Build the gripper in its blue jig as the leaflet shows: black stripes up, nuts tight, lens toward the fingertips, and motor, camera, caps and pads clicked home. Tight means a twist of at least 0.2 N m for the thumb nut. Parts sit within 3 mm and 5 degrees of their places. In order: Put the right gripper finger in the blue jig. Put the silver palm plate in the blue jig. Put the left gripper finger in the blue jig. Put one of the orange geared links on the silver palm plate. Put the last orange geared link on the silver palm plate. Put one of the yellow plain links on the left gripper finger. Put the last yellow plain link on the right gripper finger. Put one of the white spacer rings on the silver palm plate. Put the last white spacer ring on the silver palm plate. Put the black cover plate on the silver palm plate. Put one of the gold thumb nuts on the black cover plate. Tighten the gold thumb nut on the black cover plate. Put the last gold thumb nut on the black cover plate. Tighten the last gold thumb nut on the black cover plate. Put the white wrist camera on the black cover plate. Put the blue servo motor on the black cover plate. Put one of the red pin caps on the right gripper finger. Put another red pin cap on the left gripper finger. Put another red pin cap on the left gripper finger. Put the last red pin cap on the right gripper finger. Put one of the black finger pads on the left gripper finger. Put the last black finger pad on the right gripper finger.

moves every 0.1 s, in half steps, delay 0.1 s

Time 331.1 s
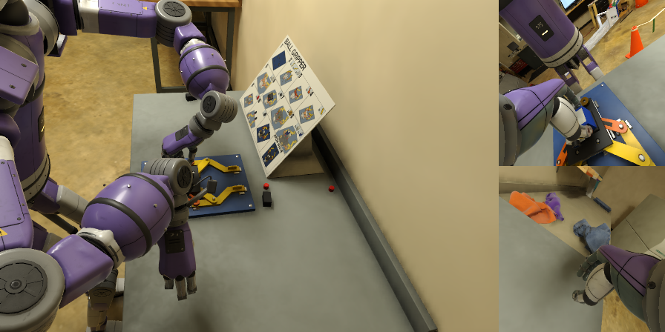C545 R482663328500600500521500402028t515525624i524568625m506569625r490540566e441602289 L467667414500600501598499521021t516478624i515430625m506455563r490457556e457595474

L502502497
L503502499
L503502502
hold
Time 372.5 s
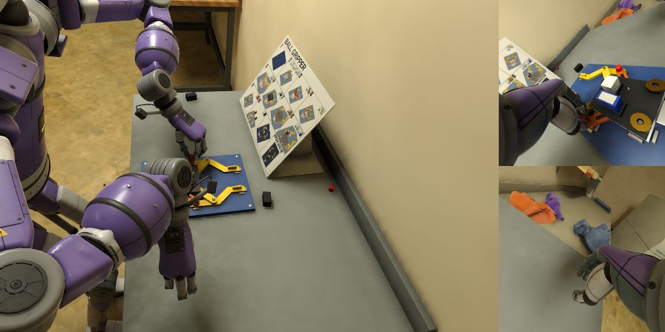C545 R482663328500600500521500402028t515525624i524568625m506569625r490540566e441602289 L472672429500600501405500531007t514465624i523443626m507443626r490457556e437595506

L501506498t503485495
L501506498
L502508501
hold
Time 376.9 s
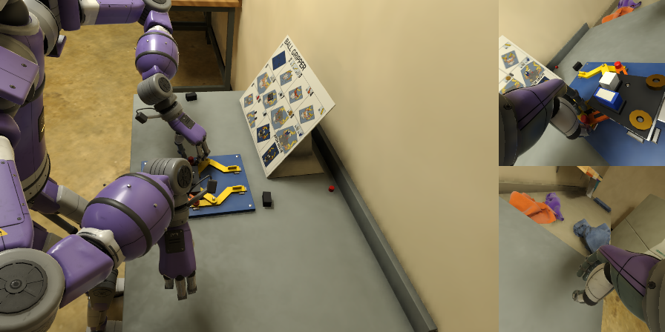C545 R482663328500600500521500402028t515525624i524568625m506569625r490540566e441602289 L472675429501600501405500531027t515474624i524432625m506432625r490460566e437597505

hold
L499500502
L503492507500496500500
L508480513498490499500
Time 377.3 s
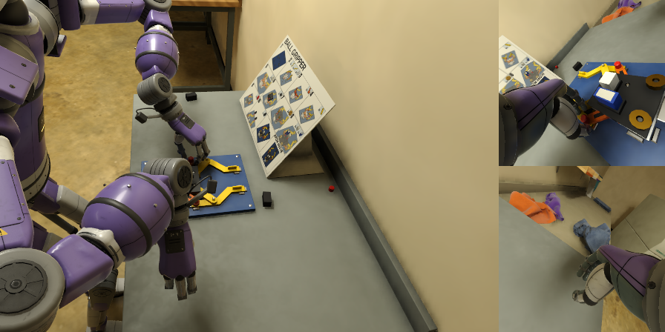C545 R482663328500600500521500402028t515525624i524568625m506569625r490540566e441602289 L472675429501600501405500531027t515474624i524432625m506432625r490460566e437596505

L515472527497478501500
L525472546496466499500
L533472558495454497500e479488520
L538468565495446497500e486486514
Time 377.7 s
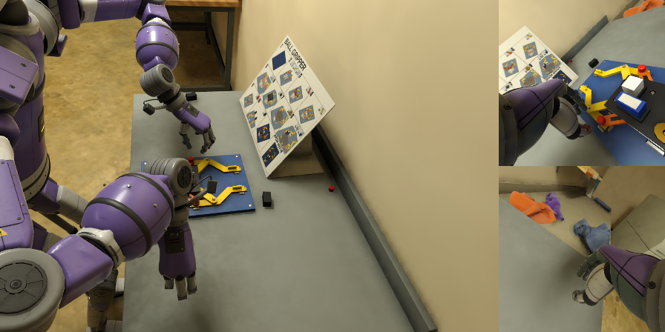C545 R482663328500600500521500402028t515525624i524568625m506569625r490540566e441602289 L477669437501600498401501511027t515474624i524432625m506432625r490460566e434594509

L542468567495442497500e487488513
L544470571496440495500
L541472571496442495500
L537474573498442496500
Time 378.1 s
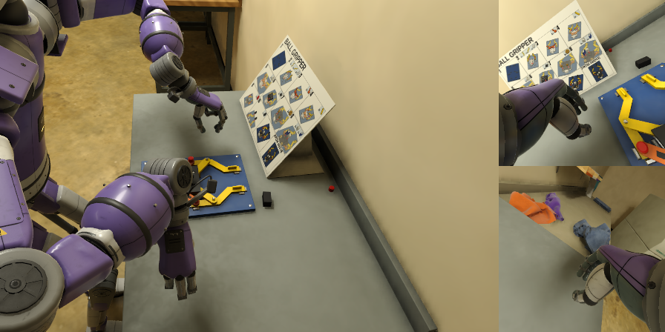C545 R482663328500600500521500402028t515525624i524568625m506569625r490540566e441602289 L487661454506600496408504462027t515474624i524432625m506432625r490460566e429592512

L533476568499444494500e503492499
L530482556499452494500e507490497
L522494539501464496500
L514508526502476497500
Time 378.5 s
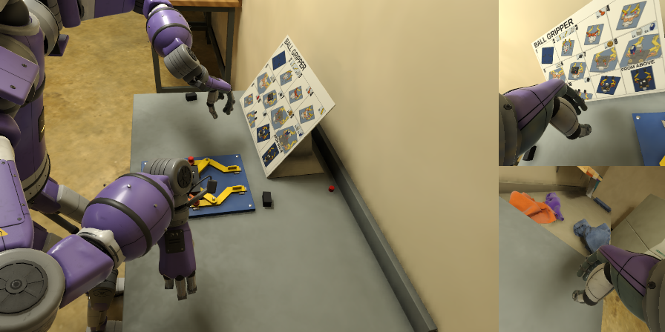C545 R482663329500600500521500402028t515525624i524568625m506569625r490540566e441602289 L493657466511599497426506434027t515474624i524432625m506432625r490460566e430591512

L506514516501488498500
hold
hold
hold
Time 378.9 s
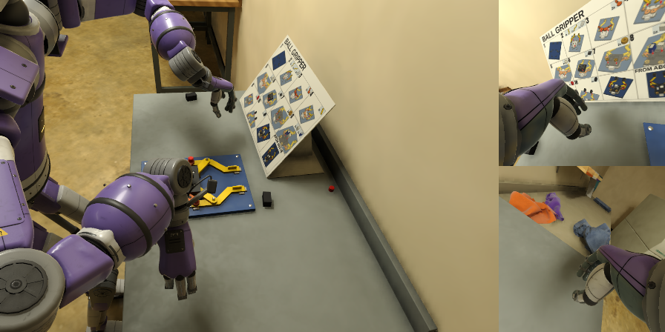C545 R482663329500600500521500402028t515525624i524568625m506569625r490540566e441602289 L494659469512599498431507428027t515474624i524432625m506432625r490460566e430592512

B502498496
B508493485
B515485470
L505502496 B523478455
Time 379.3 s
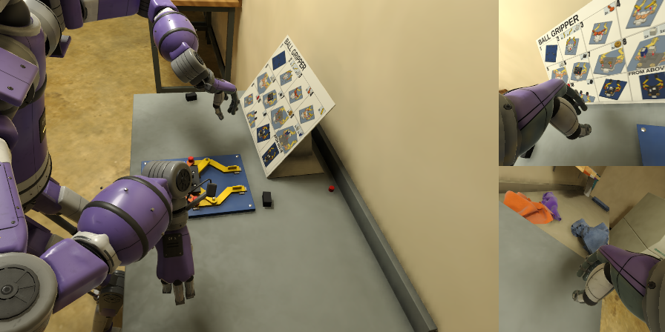C545 R482663322500600499517499401028t515525624i524568625m506569625r490540566e440602284 L500659462512599498428507431027t515474624i524432625m506432625r490460566e439592507

B529472443
B532468436
B533466431
B533466432
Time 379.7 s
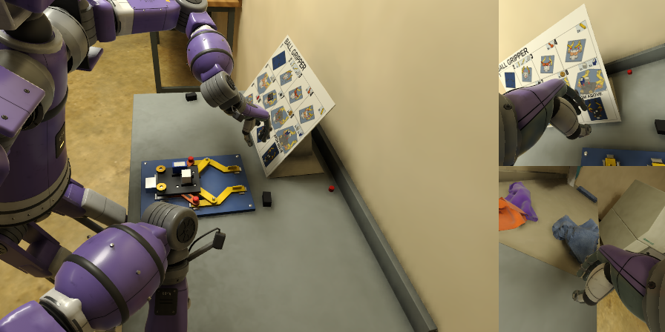C545 R481663293500600500498500400028t515525624i524568625m506569625r490540566e432602264 L526659426511599496416507446027t515474624i524432625m506432625r490460566e474592482

B531468436
B527472444
B521479456
B514487471
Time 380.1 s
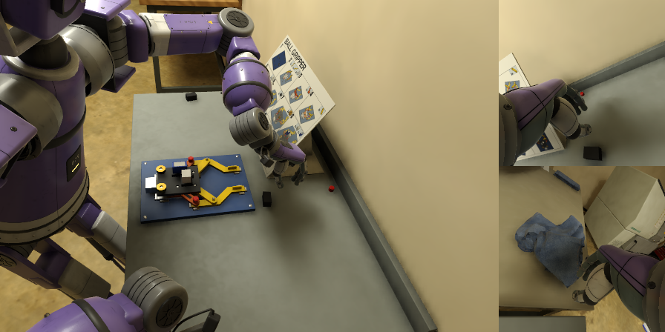C545 R476664268499600500482500402028t515525624i524568625m506569625r490540566e424602250 L542660392510599494409507460027t515474624i524432625m506432625r490460566e497592460

B507494486
hold
hold
hold
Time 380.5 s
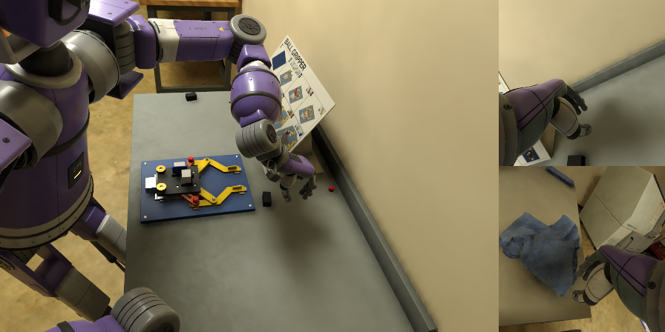C545 R474663263500600500478500402028t515525624i524568625m506569625r490540566e420602245 L544659385510599494407507463027t515474624i524432625m506432625r490460566e504592450

hold
hold
hold
hold
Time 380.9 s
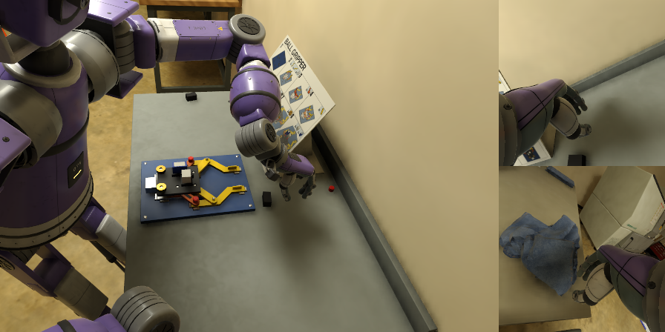C545 R474663263500600500478500402028t515525624i524568625m506569625r490540566e420602245 L544659385510599494407507463027t515474624i524432625m506432625r490460566e504592451

L508492506500492500500
L520488513497480501500
L534500528496468499500
L548516540496458499500
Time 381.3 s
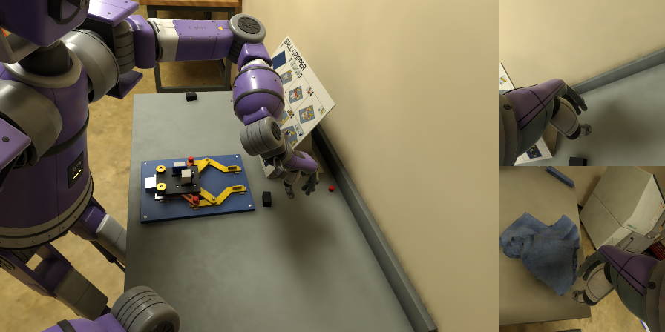C545 R474663263500600500478500402028t515525624i524568625m506569625r490540566e420602245 L548658388511599493413507451027t515474624i524432625m506432625r490460566e504592450

L558526546494448501500
L560528547493442500500e510514475
L562526551494440498500
L564520552495442497500
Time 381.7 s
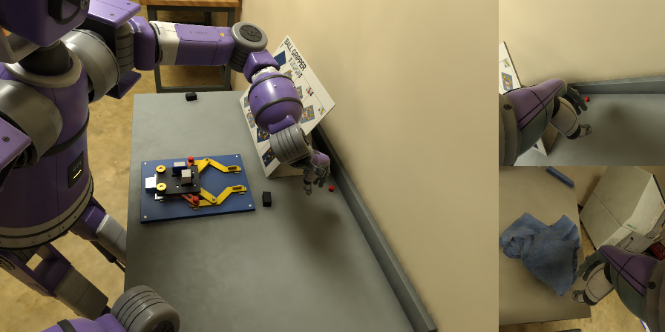C545 R474663263500600500478500402028t515525624i524568625m506569625r490540566e420602245 L560663398513599494438503422027t515474624i524432625m506432625r490460566e506595447

L566520552496442495500
L565522551494440494500
L551526542496450495500
L540528534498460496500
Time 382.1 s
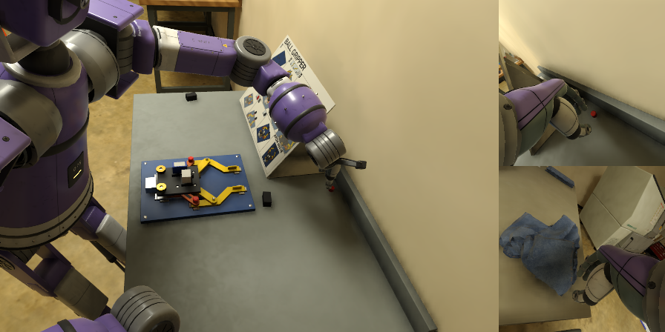C545 R474663263500600500478500402028t515525624i524568625m506569625r490540566e421602245 L574668409518598496477501403027t515474624i524432625m506432625r490460566e508600439

L529526522498474496500
L518520512499486497500
L507512507501494498500
hold
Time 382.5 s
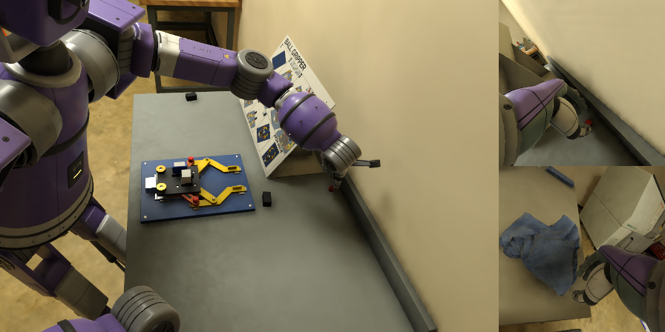C545 R474663263500600500478500402028t515525624i524568625m506569625r490540566e421602245 L579674414520598499495500400027t515474624i524432625m506432625r490460566e509604430

L500500500
hold
hold
L499514502e501500498
L498526503
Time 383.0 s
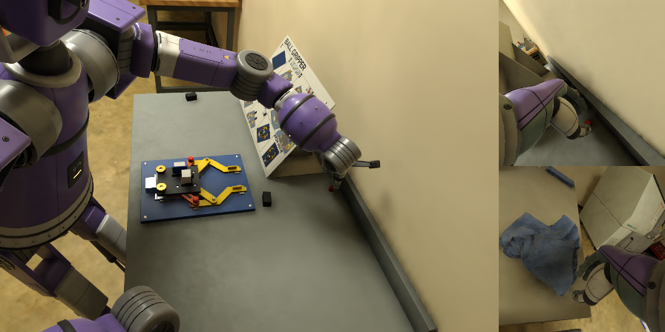C545 R474663263500600500478500402028t515525624i524568625m506569625r490540566e421602245 L579675414520598499495500400027t515474624i524432625m506432625r490460566e509604430

L499530502
L498526499
L499522497
L498516499
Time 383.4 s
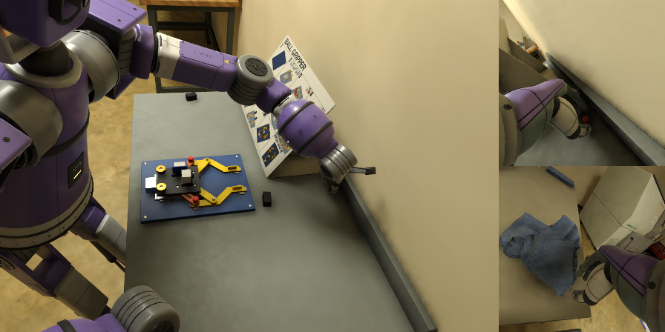C545 R474663263500600500478500402028t515525624i524568625m506569625r490540566e421602245 L579681414520598499495500400027t515474624i524432625m506432625r490460566e509607428

L499510502
hold
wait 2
Lt500495500i500504500m500504500
hold
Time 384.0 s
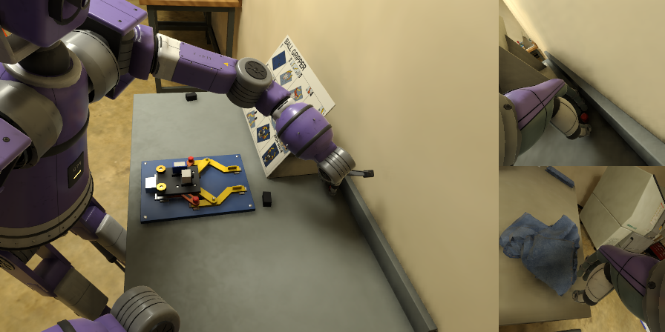C545 R474663263500600500478500402028t515525624i524568625m506569625r490540566e421602245 L579682414521598499495500400027t515474624i524432625m506432625r490460566e509608428

Li500504500m500504500
Lt500496500i500505500m500504500
Lm500504500
Lt500496500i500505500m500504500
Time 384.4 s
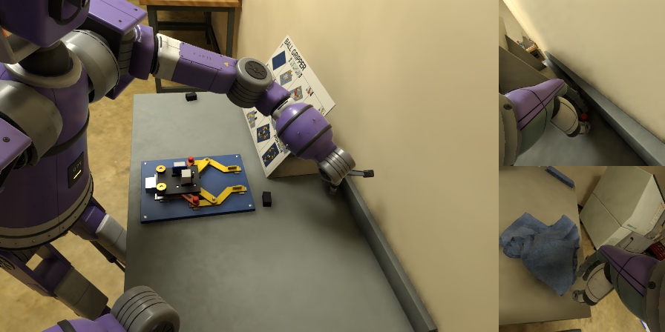C545 R474663263500600500478500402028t515525624i524568625m506569625r490540566e421602245 L579682414521598499495500400017t515469624i524437625m506437625r490460566e509608428

Lt500496500i500505500m500504500
Lt500496500i500505500m500504500
Lt500501500i499500500m500504500
Lm500505500
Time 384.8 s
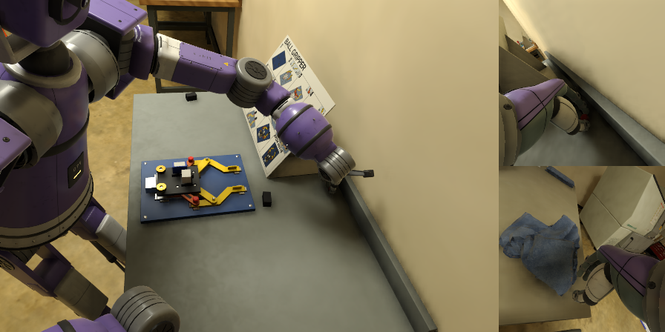C545 R474663263500600500478500402028t515525624i524568625m506569625r490540566e421602245 L579682414521598499495500400010t515466625i524441626m506442625r490460566e509608428

Lt501493498i499505499m500501499
Lt501485496i499508498m500502498r500500497
Lt501488496i499506498m500501498
Lt501488497i499507498m500503499r500500497
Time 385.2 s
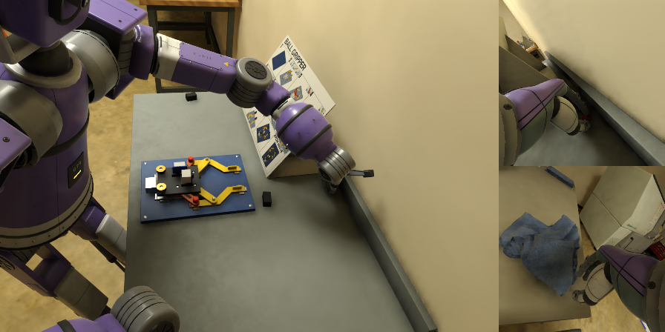C545 R474663263500600500478500402028t515525624i524568625m506569625r490540566e421602245 L579682414521598499495500400008t514465624i524442626m506443625r490460564e509608428

Lt502489497i499508497m500504498r500500497
Lm500505498r500500497
Lt503489497i498508497r500500497
Lr500500497
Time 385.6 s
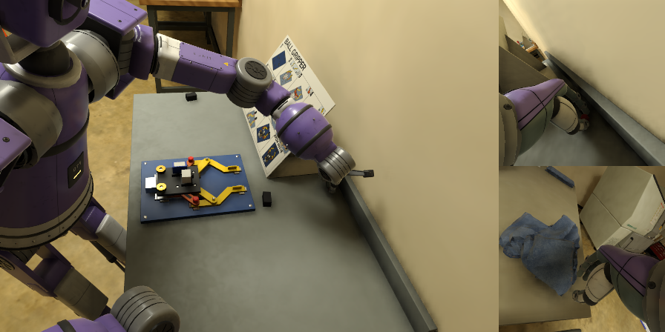C545 R474663263500600500478500402028t515525624i524568625m506569625r490540566e421602245 L579682414521598499495500400007t514465624i525443626m506443625r490460561e509608428

hold
Lm500504498r500499497
L502500501
hold
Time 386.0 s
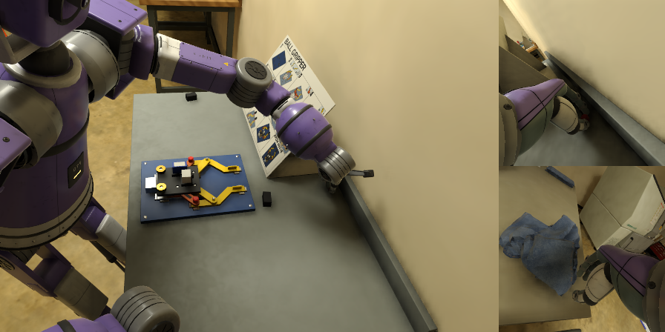C545 R474663263500600500478500402028t515525624i524568625m506569625r490540566e421602245 L579682414521598499495500400007t514465624i524442626m506443625r490459558e509608428

Lr500499499
hold
hold
L500498500
L499496502
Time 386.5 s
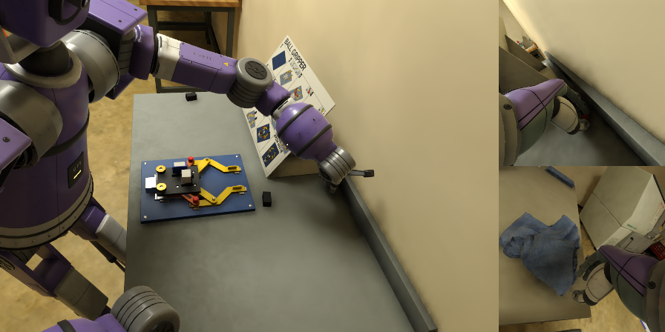C545 R474663263500600500478500402028t515525624i524568625m506569625r490540566e421602245 L579682414520598499495500400007t514465624i524442626m506443625r490458556e509608428

L501490503
L500482500
L501476498t504488496r500499500
L501476498
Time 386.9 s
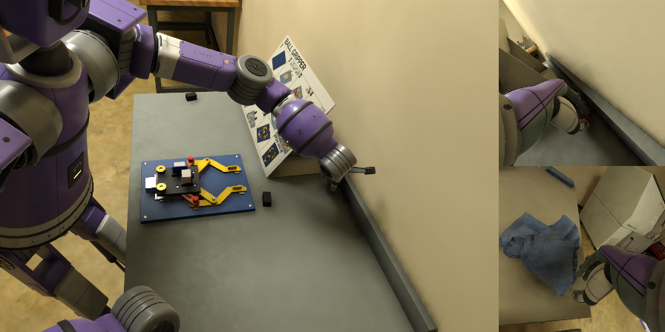C545 R474663263500600500478500402028t515525624i524568625m506569625r490540566e421602245 L579678415521598499495500400007t515465624i524442626m506443625r490458556e509606430

L500486500
hold
L500500500
hold
L498498499500502500500i498509497
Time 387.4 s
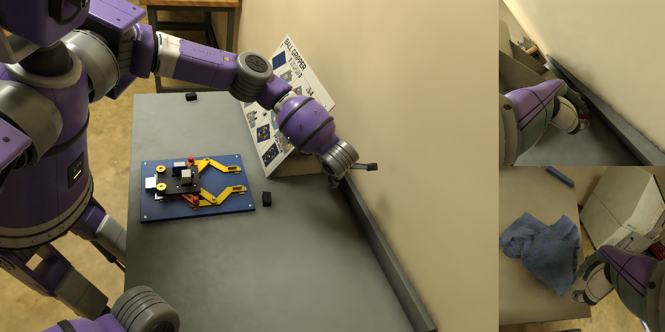C545 R474663263500600500478500402028t515525624i524568625m506569625r490540566e421602245 L579676414521598499495500400007t516465624i524442626m507443625r490457556e509605430

L492488494500510500500t503488496
L481480489500522500500t503487496i498510497
L466480479500540500500i497510496e489474560
L450484471500556500500t503485495i497511496m499505498
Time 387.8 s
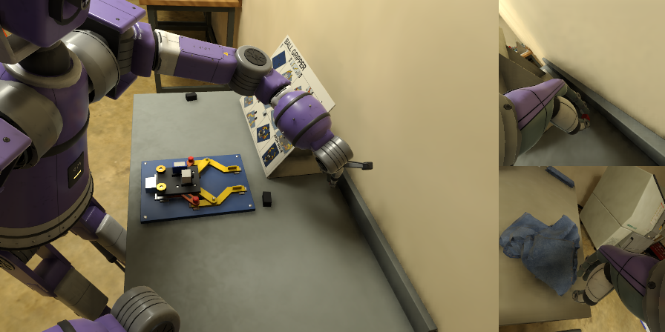C545 R474663263500600500478500402028t515525624i524568625m506569625r490540566e421602245 L576673412521598497482500402007t516465624i525442626m507443625r490457556e509604435

L436484466499566502500t503484495
L430486465499574502500
L431486463499576502500e469478568
L432488461502576501500e470476559
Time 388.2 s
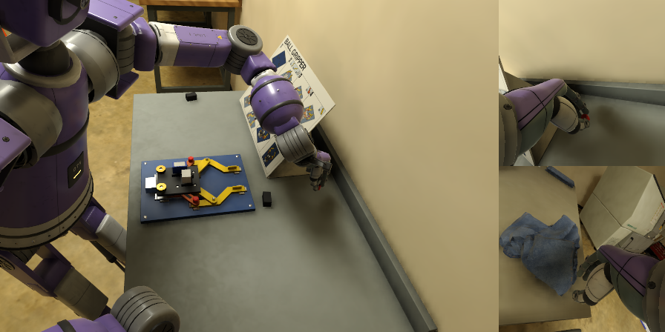C545 R474663263500600500478500402028t515525624i524568625m506569625r490540566e420602245 L560670403515598486431501428006t516464624i524442626m506444625r490457556e501598455

L431490459502578501500e468480555
L433490457501578503500e466484550
L433490457499578502500e468486544
L433490457499578502500e470486538
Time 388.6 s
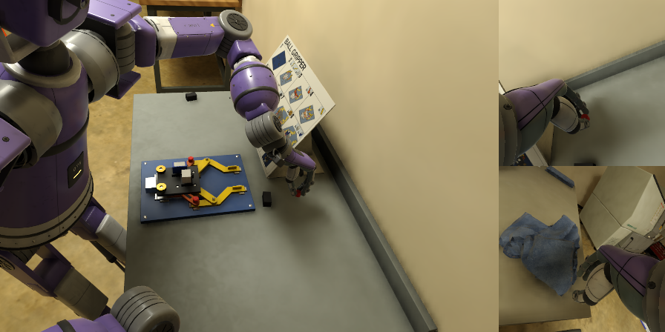C545 R474663263500600500478500402028t515525624i524568625m506569625r490540566e420602245 L546667395506598482404501472006t516464624i524441626m506444624r490457556e496595463

L433488457500576500500e475486529
L435484454500578500500e482480524
L436488455502578501500t502485495i498512496m500504499e491478513
L441488458500576500500
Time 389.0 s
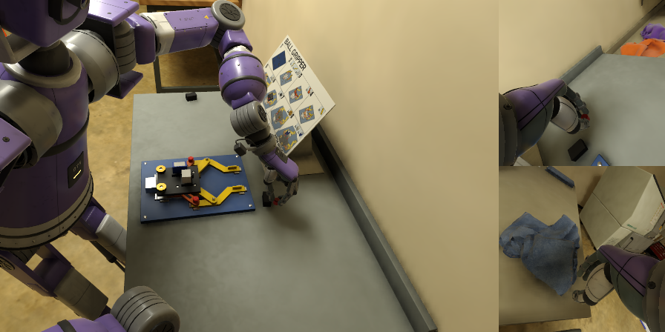C545 R474663263500600500478500402028t515525624i524568625m506569625r490540566e420602245 L529664384494598483407501537006t515464624i524441626m506444625r490457556e491590470

L448492463499570502500
L457496471499554502500
L469506482500538500500
L481514489500524500500
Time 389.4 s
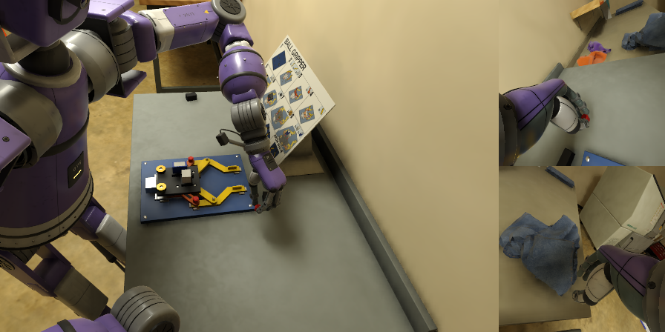C545 R474663263500600500478500402028t515525624i524568625m506569625r490540566e420602245 L519664378488598487431501572006t514464624i525442626m506444625r490457556e492587469

L491512496t504485495i497512495m500504498
L498504499499504502500
hold
L500500500
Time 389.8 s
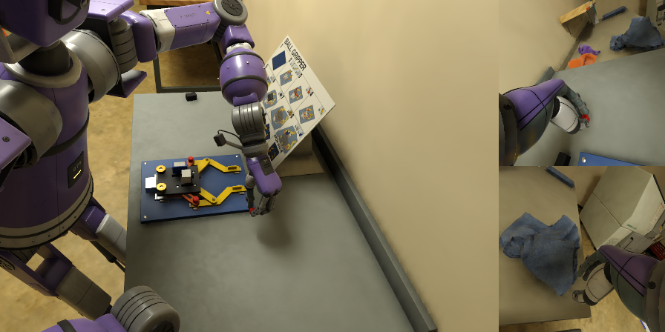C545 R474663263500600500478500402028t515525624i524568625m506569625r490540566e421602245 L518665377487598487434501576006t515464624i524442626m506444625r490457556e492587468

hold
B497503500
B492508500
B487514500
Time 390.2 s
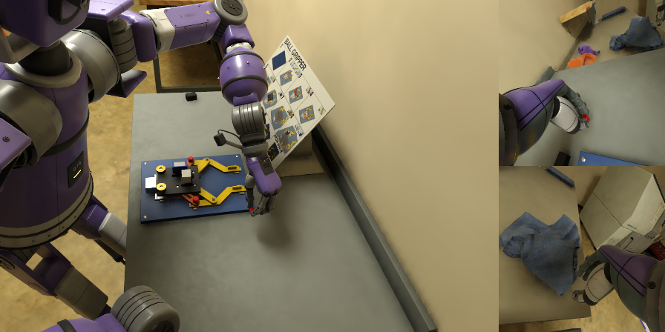C545 R474664264499600500478500402028t515525624i524568625m506569625r490540566e420602245 L517665378486598488434500576006t515464624i524442626m506444625r490457556e492587469

B481520501
B477524501
B473528501
B470531500
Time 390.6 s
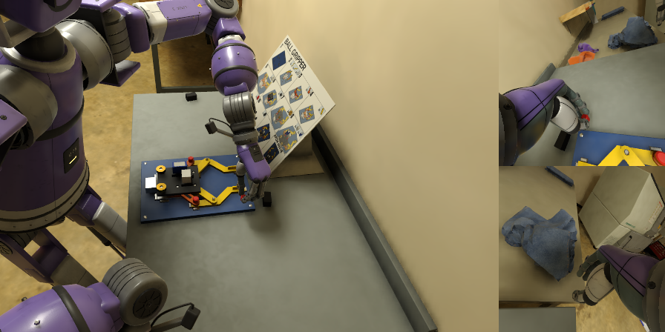C545 R467663275499600500479500402028t515525624i524568625m506569625r490540566e415602255 L511665389486598487434501575006t515464624i524442626m506444625r490457556e486587478

L500500500 B468534500
B468534501
B467535501
Lt505485495i497513495 B467534501
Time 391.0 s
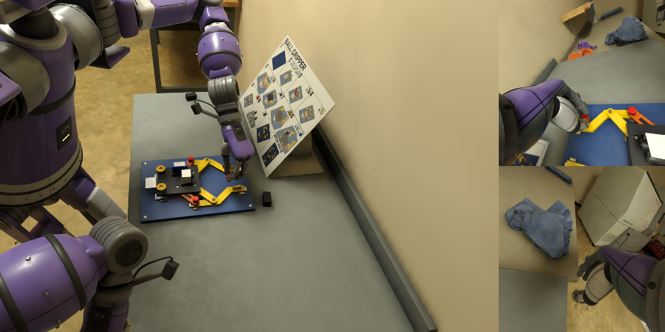C545 R457663293500600500479500402028t515525624i524568625m506569625r490540566e405602272 L501665408486598487434501575006t515464624i524442626m506444625r490457556e476587496

B468534500
B471530500
B475527500
B478523501
